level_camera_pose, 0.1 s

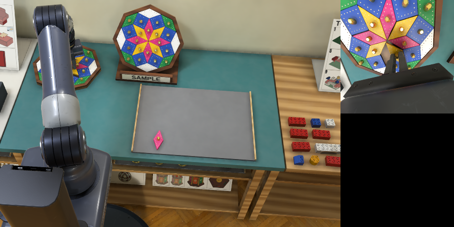R -365 1247 1205, 0 100 0, 93 0 36, 11. Base. Camera 1296, 3 79 61, 100 -4 0
R409812551500600500593500536011 B500500500

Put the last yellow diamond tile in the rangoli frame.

R409813551500600500594500535000
